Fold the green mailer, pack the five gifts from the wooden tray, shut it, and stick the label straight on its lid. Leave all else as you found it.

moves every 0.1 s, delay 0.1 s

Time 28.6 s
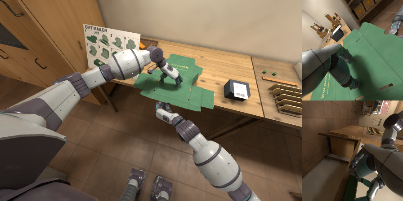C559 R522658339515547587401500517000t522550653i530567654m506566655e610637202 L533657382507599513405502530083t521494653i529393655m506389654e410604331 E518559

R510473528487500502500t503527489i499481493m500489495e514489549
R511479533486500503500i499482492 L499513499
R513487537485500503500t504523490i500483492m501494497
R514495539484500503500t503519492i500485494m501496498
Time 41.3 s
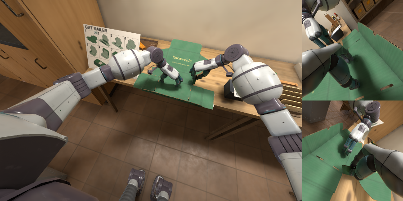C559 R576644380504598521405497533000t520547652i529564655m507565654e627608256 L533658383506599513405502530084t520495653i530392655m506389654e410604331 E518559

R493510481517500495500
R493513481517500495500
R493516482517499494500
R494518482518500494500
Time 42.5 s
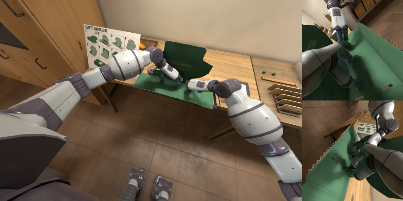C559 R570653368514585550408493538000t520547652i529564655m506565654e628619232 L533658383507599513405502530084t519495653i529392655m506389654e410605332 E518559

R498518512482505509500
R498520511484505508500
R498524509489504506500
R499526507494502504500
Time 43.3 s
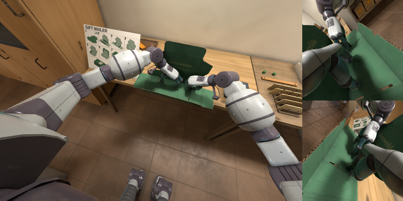C559 R569659370501596529413487547000t519545652i529562654m506564653e625620238 L533658383507599513405502530084t519495653i529392655m506389654e410605332 E518559

R503514501508500517500
R502514502507500515500
R500514503504500510500
hold
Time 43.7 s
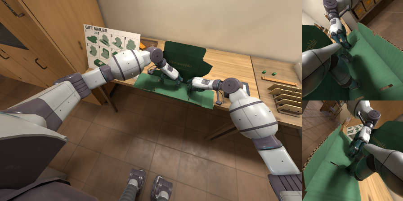C559 R570658370485591538417467545000t519546652i529563654m506567655e623623232 L533658383507599513405502530084t519495653i529392655m506389654e410605332 E518559

hold
R497513505 L499517501
R499508503 L499510501
R501503502500500501500 L500503501500500500500
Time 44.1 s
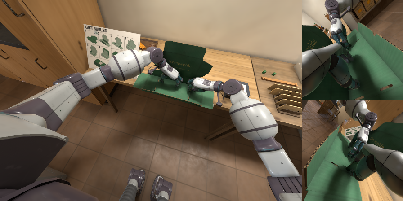C559 R570658369482590539418464545000t519547652i529563654m506567655e623624230 L533658383506599513405502530084t519495653i529392655m506389654e410604332 E518559

R504502502 L504502500
R508502501500499501500 L508502498
R514503499 L513502496500499500500m500499500
R518503498500498501500 L517502495500498500500i500499500
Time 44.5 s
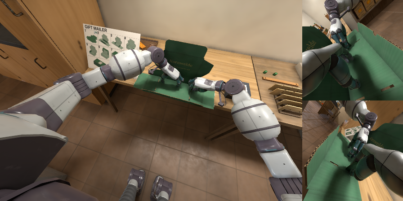C559 R573658368482590539418464544000t519547652i529563654m506568656e624623228 L536658381506599514404502529086t521496653i530390655m506389654e411605331 E518559

R521504497t504518494m500491495 L519502494500498500500
R520504498500499500500 L518502495500498500500
R516504498500499500500 L515502496t500501500
R511505499 L510502497500499499500
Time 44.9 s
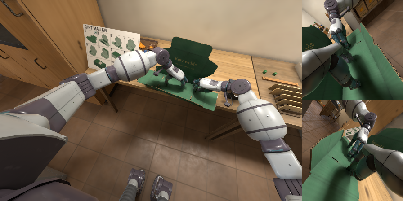C559 R580658367481590539417464542000t519547652i529563654m506569655e626622227 L543658379506599514404502527086t521495653i530389655m506388654e416606332 E518559

R507509499 L505502498
R502512500
R501512500
L500503501
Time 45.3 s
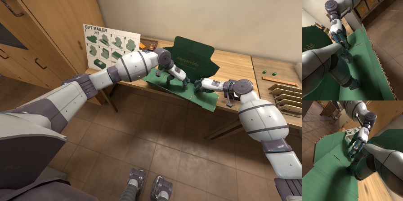C559 R582658367481590539417464542000t518548652i529563654m506570655e626622228 L544658379507599514404503527087t521496653i530389655m506388654e417607332 E518559

Ri500487494m501489494
R500511501m501490495 Lt501500500
hold
Lt501499500
hold
L501504501
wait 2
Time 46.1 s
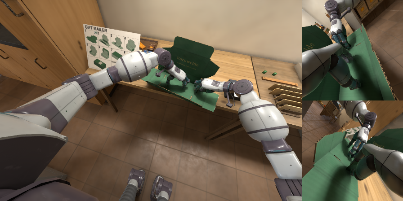C559 R582659367481590539417464542000t518549651i530564654m506570655e626622228 L544658379506599514404502527087t521496653i530389655m506388654e417607332 E518559

L500502501
L498500500
L489499492498501499500e486497498
R500510501 L480500484496501499500
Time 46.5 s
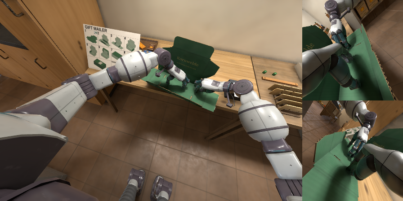C559 R582658367481590539417464542000t518549651i530564654m506570655e626622227 L543657378507599513404503527086t522495653i530389655m506388654e415606331 E518559

R500506501 L473501479495502499500
R500503502 L475501478494502499500
R500502502 L484501482496499500500
L495501484498497500500
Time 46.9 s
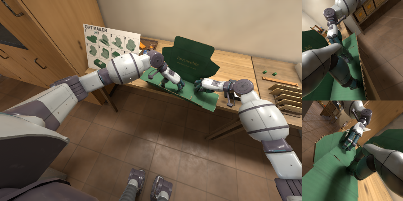C559 R582658367481590539417464542000t519548652i530564654m506570655e626621227 L533657369508599507404506528086t522495653i530389655m506388654e405606327 E518559

L502502485499495500500
L505501486499493500500
L506501486500492500500t500501500
L507501485500492500500
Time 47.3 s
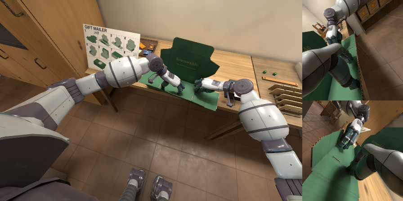C559 R582658367481590539417464542000t519548652i530563654m506570655e626621227 L535657363507599507402506519086t521495653i530389655m506388654e402608325 E518559

L507502485500492500500
L507501486500492500500
L506501489500493500500t502500501
L504500491500495500500
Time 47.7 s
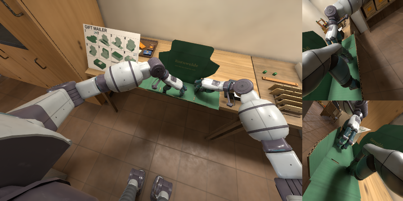C559 R582658367481590539417464542000t518548652i530563654m506570655e626621227 L537657358506599508401505510087t520496653i530389655m506388654e402610323 E518559

R500507500 L502501495
R500511500 L501501498500499499500t502500500
R500511500
hold
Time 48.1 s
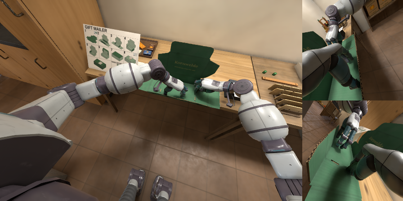C559 R582659367481590539417464542000t518549651i530564654m506571656e626622228 L538657357507599509400506506087t520496654i530389655m506388654e402611322 E518559

Lt503500500
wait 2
R500513500t506521492i499484493m500487495 L499488507499498500500t502498500i500502500m500504500
R500516500t506522491i499483492m500487494 L495476514498494498500t501497500i500504500m500505500e493490506
L483474520496484495500t500496500m500505500
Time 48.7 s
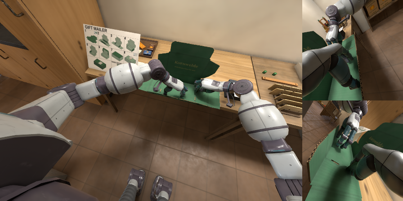C559 R582659367481590540417464542000t517550651i531564654m506571656e626622227 L537654358506599508400506505084t522495654i530390655m506390654e401609323 E518559

R499515501 L470486519493474493500t500496500i500504500m500505500
L462492519492469491500t500496500i500504500m500505500
L460493519492468491500t500497500i500504500m500505500
L460494519492468491500t500496500i500504500m500505500
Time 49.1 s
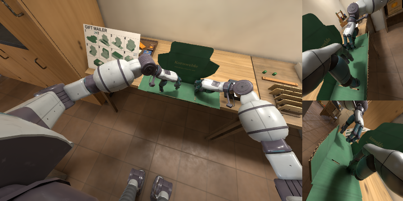C559 R582659367481590540417464542000t517551650i534563654m505572656e626622227 L526647365515599502406515469074t522490653i530395655m506397655e386609314 E518559

L461494519492468491500t500496500i500504500m500505500
L461495519492468491500t500496500i500505500m500505500
L461495523492468492500t500496500i500505500m500505500
L466497536493470492500t500496500i500505500m500505500
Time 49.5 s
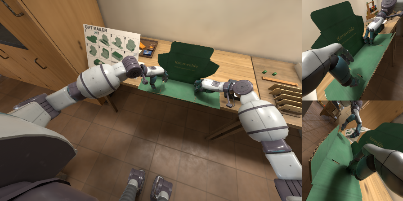C559 R582659367481590540417464542000t517551650i534563654m505572656e626622227 L510644372527596500431519430063t522486653i530401655m506403655e375612301 E518559

L473499550494473493500t500496500i500505500m500505500
L484502558495480495500t500496500i500506500m500505500
L495503557497487498500t500496500i500506500m500505500
L505502550499493499500t500495500i500506500m500505500
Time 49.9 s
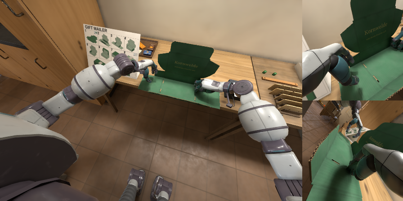C559 R582659367481590540417464542000t517551650i534563654m505572656e626622228 L501643388535594501457517411053t521481653i530407655m506409655e377615299 E518559

L511502543t500495500i500506500m500505500
L512502540t500495500i500506500m500505500
L513503539t500495500i500506500m500505500e524497523
L515507531t500495500i500506500m500505500
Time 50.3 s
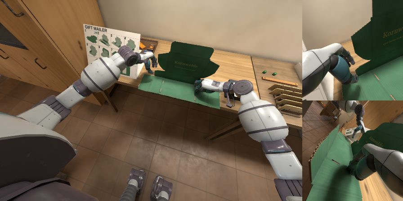C559 R582659367481590540417464542000t517551650i534563654m505572656e626622227 L504643408536593502463517409039t522475654i530416655m506416655e390616310 E518559

L518513521t500494500i500506500m500505500
L520519509t500494500i500506500m500505500
L519524498t501502500i500507500m500505500
L511527484499501498500i500507500m500505500
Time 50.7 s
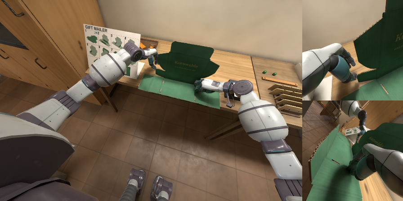C559 R583659368481590540417464542000t517551650i534563654m505572656e626622228 L511645416536593503463517409016t518460651i530423655m506423655e397617314 E518559

L501527473499503496500i500507500m500505500
L492513469499504493500i500507500m500505500
L489502467498503491500i500507500m500505500
L494502466496498489500i500505499m500506500
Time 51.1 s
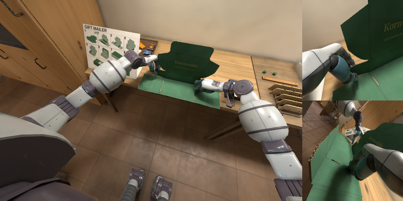C559 R582659367481590540417463542000t517551650i534563654m505572656e626622227 L510651404542591500460518410020t521471653i530432656m506429655e389620304 E518559

L501503468494491488500i500502499m500506500
L508504471494486490500t501494500i500506498m500500499
L512503475496484491500t501485498i499511497m500501498
R499515501 L515503480497483492500t501475494i499519493m500504497
